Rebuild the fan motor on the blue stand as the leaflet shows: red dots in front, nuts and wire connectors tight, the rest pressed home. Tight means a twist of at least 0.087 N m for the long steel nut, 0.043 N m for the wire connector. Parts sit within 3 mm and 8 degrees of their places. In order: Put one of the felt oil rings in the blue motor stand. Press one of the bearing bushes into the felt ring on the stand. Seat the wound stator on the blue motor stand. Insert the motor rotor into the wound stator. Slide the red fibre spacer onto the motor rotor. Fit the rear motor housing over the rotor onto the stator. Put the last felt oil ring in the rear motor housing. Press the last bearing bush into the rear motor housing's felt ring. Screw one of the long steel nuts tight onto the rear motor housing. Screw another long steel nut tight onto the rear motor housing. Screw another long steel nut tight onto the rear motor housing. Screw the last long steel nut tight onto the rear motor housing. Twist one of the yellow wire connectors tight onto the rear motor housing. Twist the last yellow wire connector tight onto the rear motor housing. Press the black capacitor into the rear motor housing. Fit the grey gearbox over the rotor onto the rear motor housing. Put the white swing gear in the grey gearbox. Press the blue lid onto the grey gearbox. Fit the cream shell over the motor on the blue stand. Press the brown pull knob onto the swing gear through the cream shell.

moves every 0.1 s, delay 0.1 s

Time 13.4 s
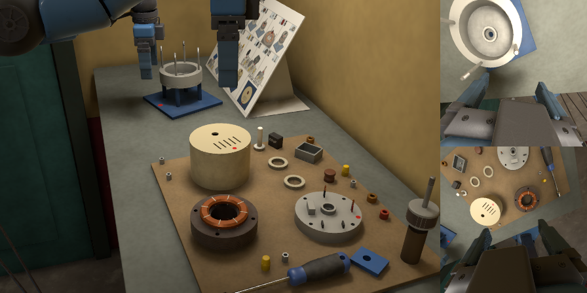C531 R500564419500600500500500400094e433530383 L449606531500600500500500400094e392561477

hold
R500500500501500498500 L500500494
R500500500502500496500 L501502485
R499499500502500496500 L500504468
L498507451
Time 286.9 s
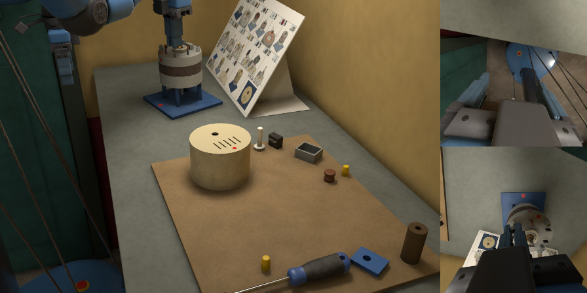C531 R466589533500600500428500569009e431549464 L396607524500600500528500404094e318544506

R500502502
R499504503
R499505502
R500505500
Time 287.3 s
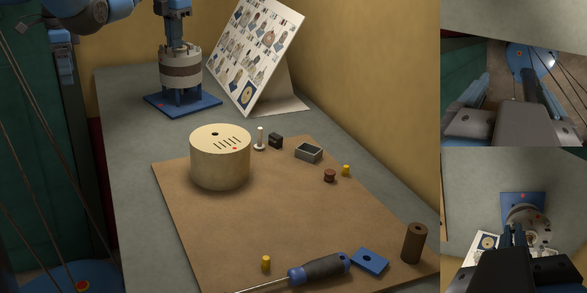C531 R466590534500600500428500569009e431549464 L396607524500600500528500404094e318544506

R500506499
R500506500
R500505500
R500508500
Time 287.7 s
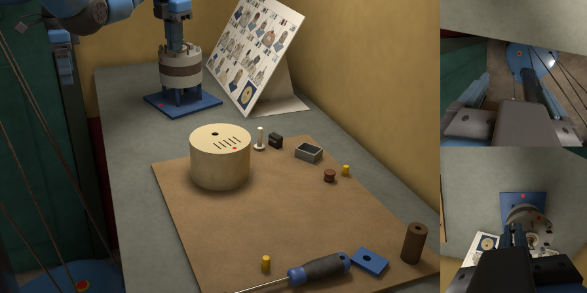C531 R466592534500600500428500569009e431549464 L396607524500600500528500404094e318544506

R499509500
R500500500
hold
R500500500500500500500
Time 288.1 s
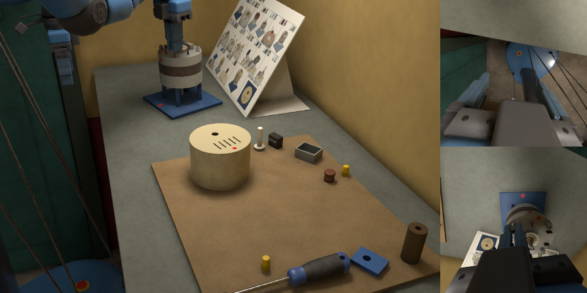C531 R466592534500600500428500569009e431549464 L396607524500600500528500404094e318544506

hold
hold
hold
hold
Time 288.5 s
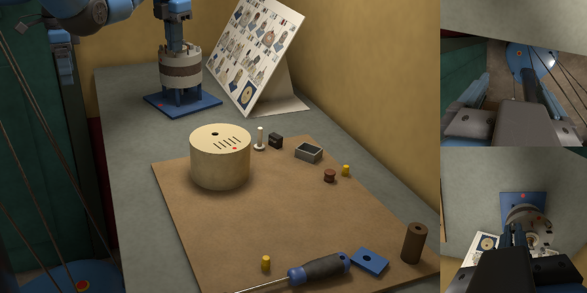C531 R466592534500600500428500569009e430549464 L396607524500600500528500404094e318544506

R500498500
hold
R498499499
R498500498
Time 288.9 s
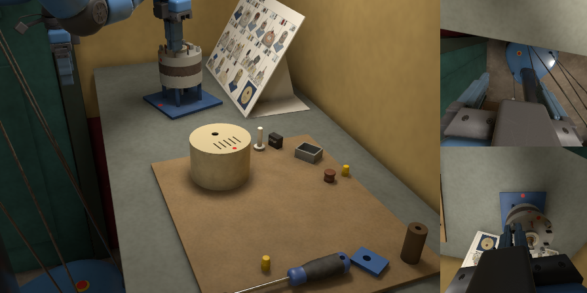C531 R466592534500600500428500569009e430549464 L396607524500600500528500404094e318544506

R499503499
R500505500
R500506500
R500508500
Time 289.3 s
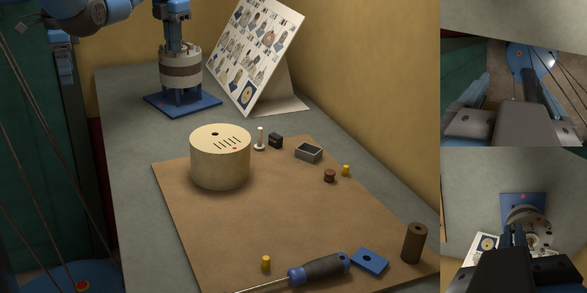C531 R465592533500600500428500569009e430549464 L396607524500600500528500404094e318544506

R501500501500500500500
R500500500
hold
hold
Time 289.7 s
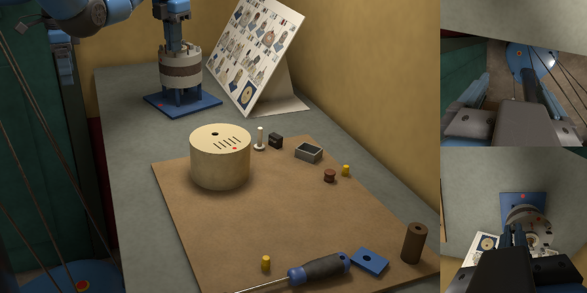C531 R466592533500600500428500569009e430550463 L396607525500600500528500404094e318544506

hold
hold
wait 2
R499498499
R500498499499499501500
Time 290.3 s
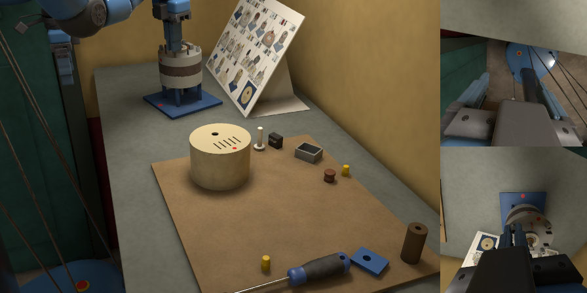C531 R466592533501600500428500569009e430550463 L396607524500600500528500404094e318544506

hold
R501500500
R500503500
R500505500
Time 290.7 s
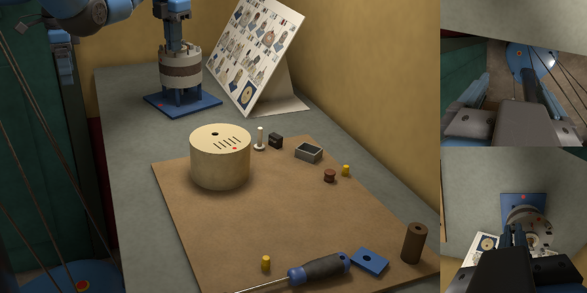C531 R466592533500600499427500568009e430549464 L396607524500600500528500404094e318544506

R499506500
R499509500
R499509500
hold
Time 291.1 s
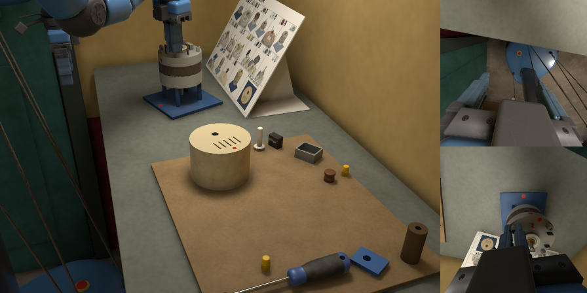C531 R466594533501600500427500569009e430549463 L396607524500600500528500404094e318544506

hold
R499501501500523501500
R499501501500546500500
R499501501500553500500
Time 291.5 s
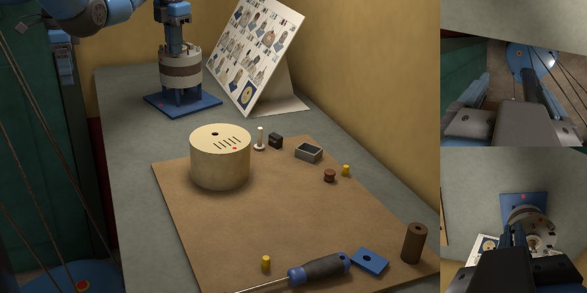C531 R466594533500600500438500578009e430549463 L396607524500600500528500404094e318544506

R499502501500554500500
R500502501500554500500
R500502501500554500500
R500502501499554500500
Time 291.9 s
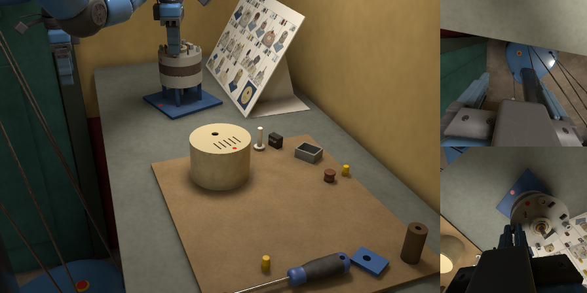C531 R466594533500600500514500599009e430549463 L396607524500600500528500404094e318544506

R500501501499554500500
R500502501500554500500
R500502501500554500500
R500502501500554500500
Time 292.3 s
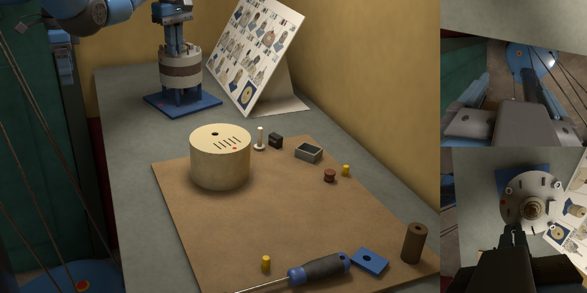C531 R466594533500600500582501557009e430549464 L396607524500600500528500404094e318544506

R500502501500554500500
R500502501500554500500
R500502501500554500500
R500502501500554500500
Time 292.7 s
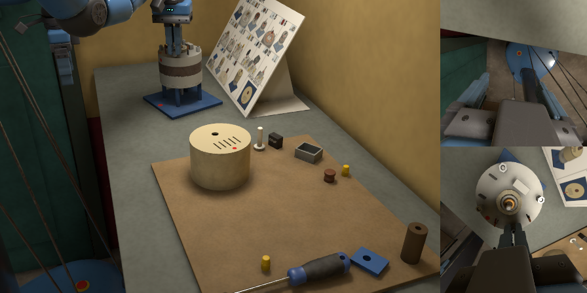C531 R466594533500600500598500479009e430549464 L396607524500600500528500404094e318544506

R500502501499554500500
R500502501499554500500
R500502501500554500500
R500502501500554500500
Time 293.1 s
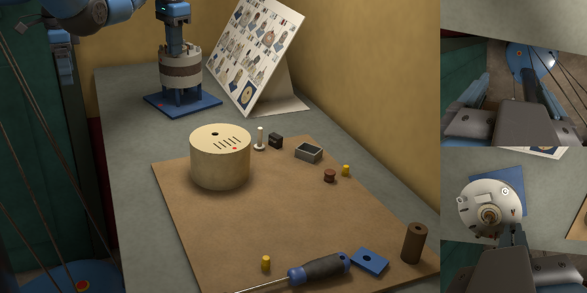C531 R466594533499600499551500414009e431549464 L396607524500600500528500404094e318544506

R500502501500554499500
R499502501500554499500
R499502501500554500500
R499502500500554500500
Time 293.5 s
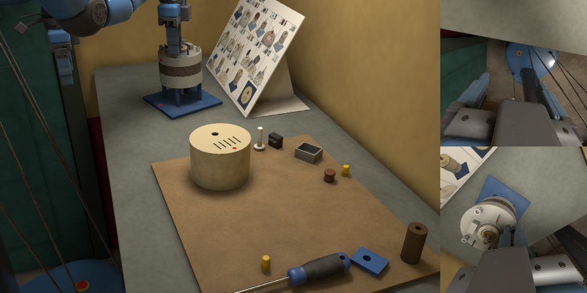C531 R466594533500600499482499402009e430549464 L396607524500600500528500404094e318544506

R500502500500554500500
R499502500499554500500
R499502501499554500500
R499502501500554500500
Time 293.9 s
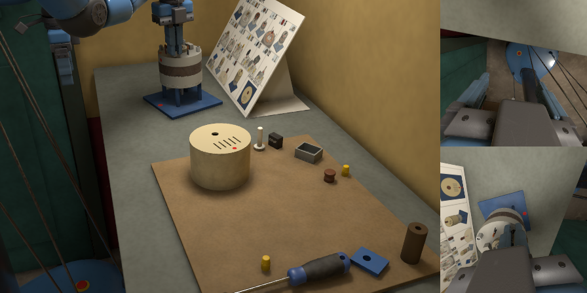C531 R466594533499600500416499446009e430549463 L396607524500600500528500404094e318544506

R499502501500550500500
R499502501500531500500
R499502501500511500500
hold
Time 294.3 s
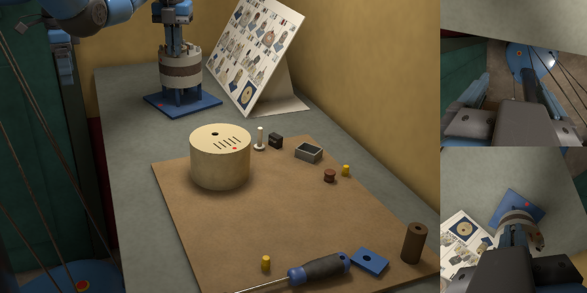C531 R466595533500600500402500521009e430549463 L396607524500600500528500404094e318544506

hold
R500500500
hold
hold
hold
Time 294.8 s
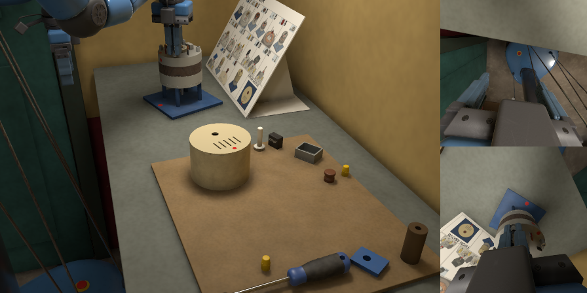C531 R466595533499600500403500522009e430549463 L396607524500600500528500404094e318544506

R500500501500500500514
R500500501500500500507
hold
hold
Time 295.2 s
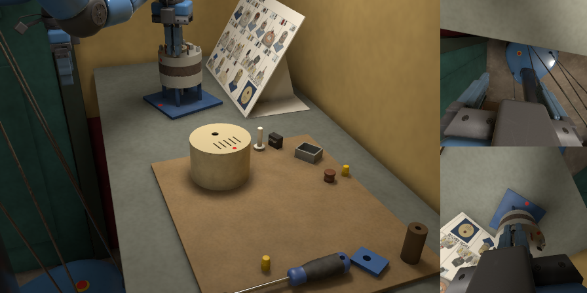C531 R466595533500600500403500522017e430549463 L396607524500600500528500404094e318544506

hold
hold
R500500499500499500500
R500500499500482500500
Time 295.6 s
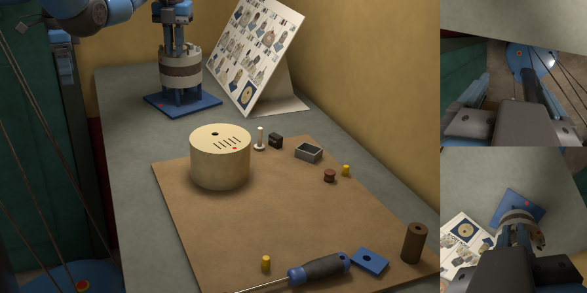C531 R466595533499600500402500522016e430549463 L396607525500600500528500404094e318544506

R500501499500461500500
R499501500500450500500
R499500500500448500500
R500500500500448500500
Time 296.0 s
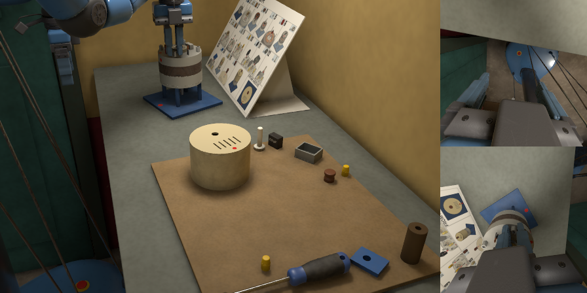C531 R466595533500600499407500464016e430549463 L396607524500600500528500404094e318544506

R500500500500447501500
R500499500500447501500
R501499500501448500500
R501500500501448500500
